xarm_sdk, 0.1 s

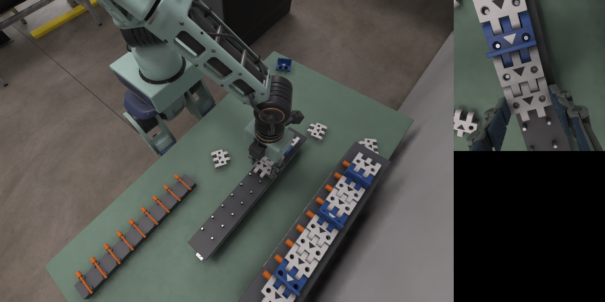R 456 -26 86, 0 0 -100, 100 1 0, 55. Base. Camera 598 -273 708, -36 30 -88, 74 66 -8
arm.set_servo_cartesian([456.1, -26.3, 85.6, 179.8, 0.1, 90.3])
arm.set_gripper_position(339)
base.move(0.0, 0.0, 0.0)

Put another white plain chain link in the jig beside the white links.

arm.set_servo_cartesian([456.2, -26.3, 84.6, 179.8, 0.0, 90.3])
arm.set_gripper_position(445)
base.move(-0.2, -0.2, 0.0)
